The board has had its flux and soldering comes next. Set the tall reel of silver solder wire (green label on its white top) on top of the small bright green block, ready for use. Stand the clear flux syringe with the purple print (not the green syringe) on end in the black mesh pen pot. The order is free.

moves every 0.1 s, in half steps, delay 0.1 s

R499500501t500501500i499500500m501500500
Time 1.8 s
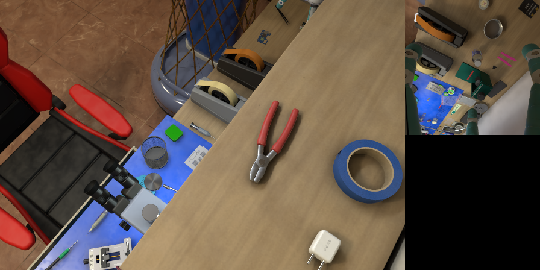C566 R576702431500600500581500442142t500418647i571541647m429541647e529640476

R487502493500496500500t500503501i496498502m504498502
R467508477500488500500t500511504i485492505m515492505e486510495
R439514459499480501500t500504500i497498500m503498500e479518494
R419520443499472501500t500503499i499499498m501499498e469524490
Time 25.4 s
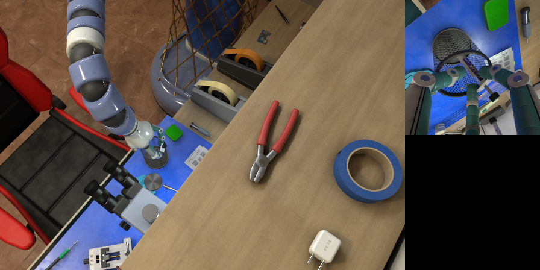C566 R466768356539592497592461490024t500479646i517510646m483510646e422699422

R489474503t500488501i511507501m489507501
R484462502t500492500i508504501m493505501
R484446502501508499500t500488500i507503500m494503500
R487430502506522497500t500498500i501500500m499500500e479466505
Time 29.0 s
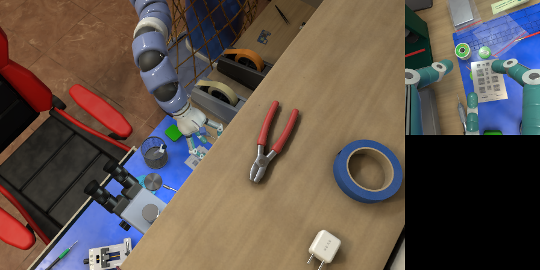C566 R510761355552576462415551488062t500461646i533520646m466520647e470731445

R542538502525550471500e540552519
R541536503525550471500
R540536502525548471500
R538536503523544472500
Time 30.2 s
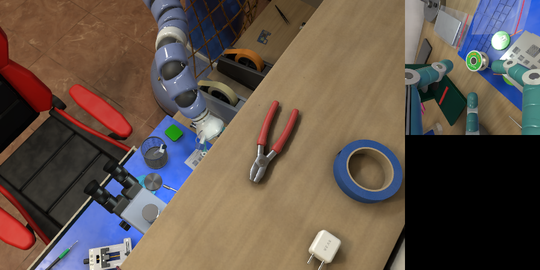C566 R523774354554570454447571546062t500461646i533520646m466519647e479742451

hold
hold
hold
R499498501
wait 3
R508502500501510501500
R514506497501520501500
R523512497501532501500
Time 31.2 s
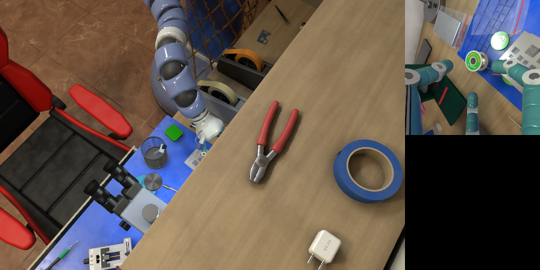C566 R523774354552571452448571548062t500461646i533520646m466519647e482742452

R525514496501538501500
R524514495500538500500
R521512492497536500500
R521520487497524500500t500504499i496497499m505497499
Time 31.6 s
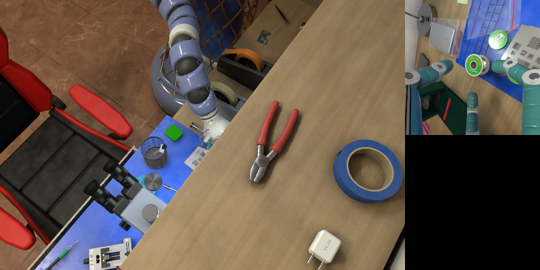C566 R526776352541571443459570559062t500461646i533520646m466519647e491744457

R524526481497514500500t500502500i499499500m502499500
R522530474t500503500i496497500m504498499
R520534473t500499501i501500501m500500501
R518534475t500500501m499500500
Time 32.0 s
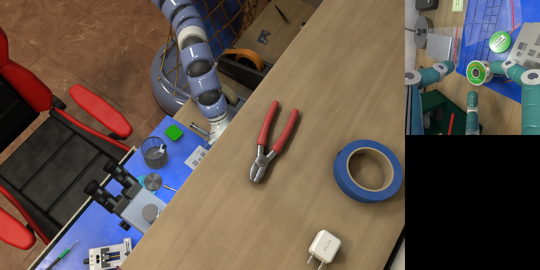C566 R530781349536571439464570561055t500464646i531518646m470518646e491746454

R514526477t500504500i496498500m504498500
R508520488t500505500
R503510497t500506500
R499504504t500505500i496498500m504498500
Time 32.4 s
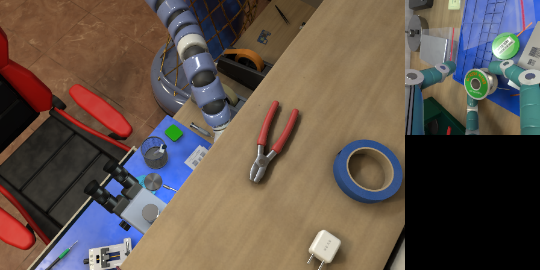C566 R532786345535571439464570561049t500467647i528516646m472516646e489747451

R499504507t500505500i496498500m504498500
Rt500505500i496498500m504498500
Rt500501500i499499500m501499500
Rt500504498i495497498m506497498
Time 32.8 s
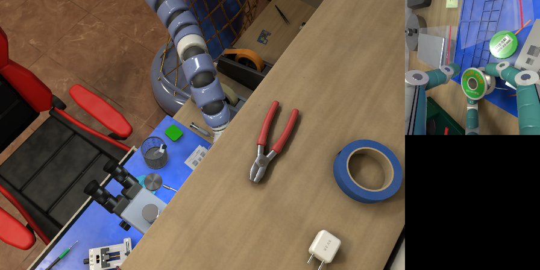C566 R532787346536571439465571561039t500473647i524514646m475514647e490748452

Rt500504498i495497498
Ri494497498m506497498
hold
Rm506498498
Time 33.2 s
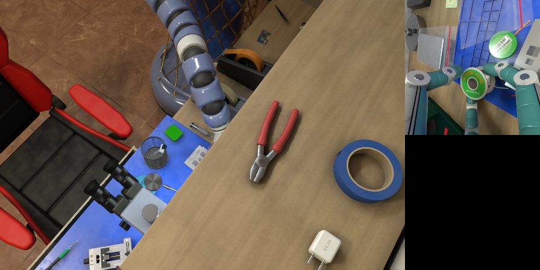C566 R532787346536571439465571561036t500477645i524512646m475513646e489748452

R500490503
R497480506
R495468511
R492464517
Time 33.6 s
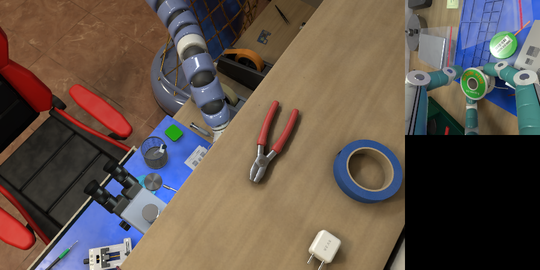C566 R531785346536571439465571561036t500477645i524512646m475512646e490747453

R487462529
R480464539t500502500i495498499m505498499
R477466542
R480478539
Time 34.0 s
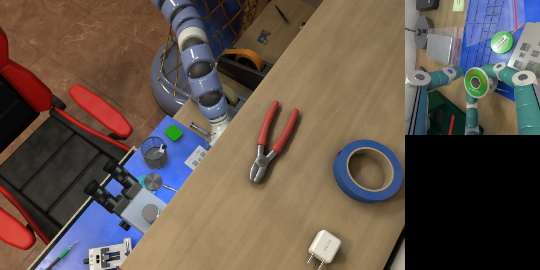C566 R529778351536570439465571561031t500478645i521511646m478511645e494746459

R485484527
hold
R497496506
hold
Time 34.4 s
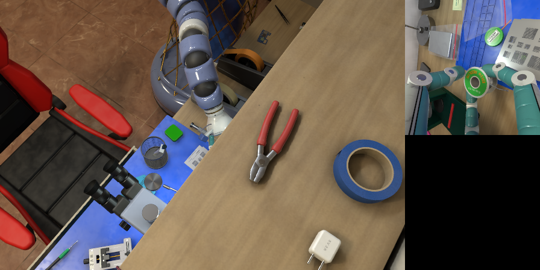C566 R526776355536570439465571561030t500479645i521511646m478511646e496745462

hold
hold
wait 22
R483490515
R464484526
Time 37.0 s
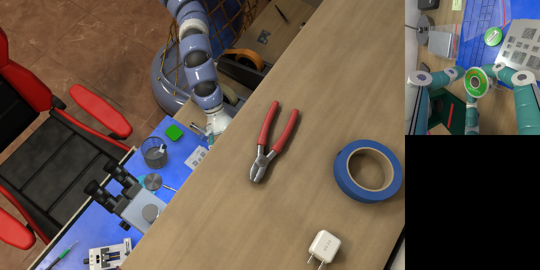C566 R525775356536570439465571561030t500479645i521511646m478511646e496745462

R439476541
R424474552
R410468558501500501500
R408470562
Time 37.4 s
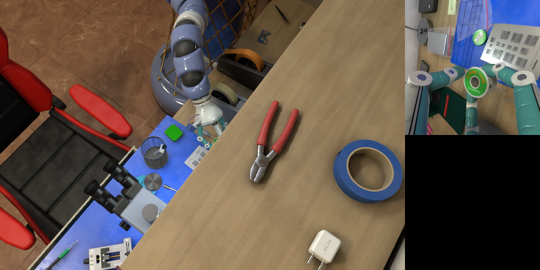C566 R511770365536570439465571561030t500479645i521511646m479511646e496745469

R406474562
R403480562
R401488564501498501500
R401494564e474498522
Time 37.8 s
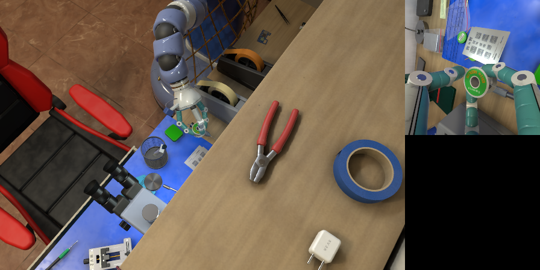C566 R496767375537570438465572560030t500479645i521511646m479511646e493744474

R403504565e475494520
R403506562
R408512559e471498514
R418510552e475490509
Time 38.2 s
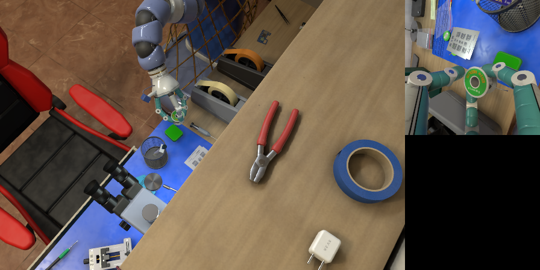C566 R479767386537570439464572560030t500479645i521511646m479511646e488744478

R436510541e480490506
R454508531e483496503
R475506518e489502500
Re494500497
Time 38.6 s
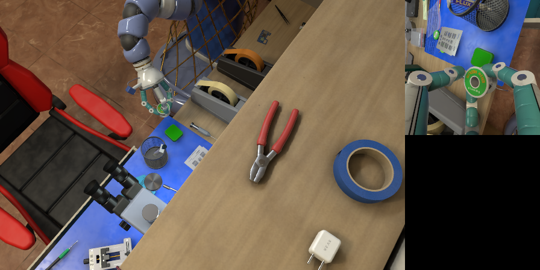C566 R469769392537570439464571560030t500479645i521511646m479511646e485743479

R497500503
hold
hold
hold
R514512485
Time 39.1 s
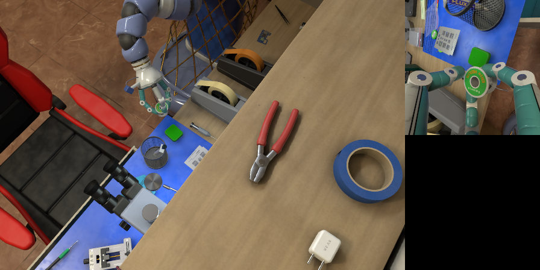C566 R469769392537571439464571561030t500479645i521511646m479511646e485743479

R527526468
R541540451500498503500e498532490
R545544446e494538486
R537542452e494534489
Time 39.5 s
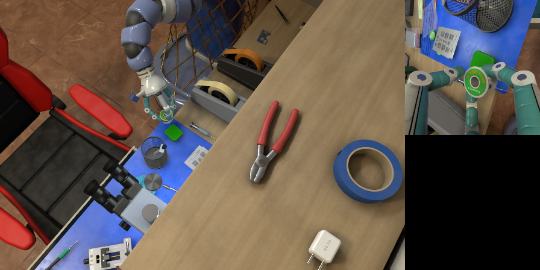C566 R475775385536572440462570561030t500479645i521511646m479511646e485747477

R529538464e497524494
R519534477e493530499
R514530485e487538502
R507522493e487532502
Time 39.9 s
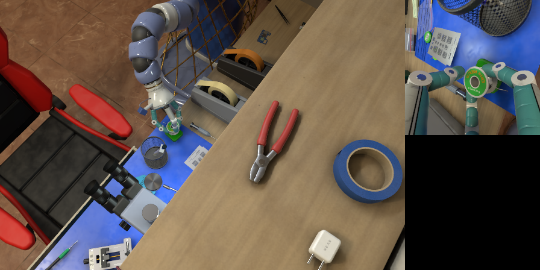C566 R479783379536571440462570561030t500479645i521511646m479511646e484752476

R504514498
hold
hold
R503500500t500498500i498501499m502501499
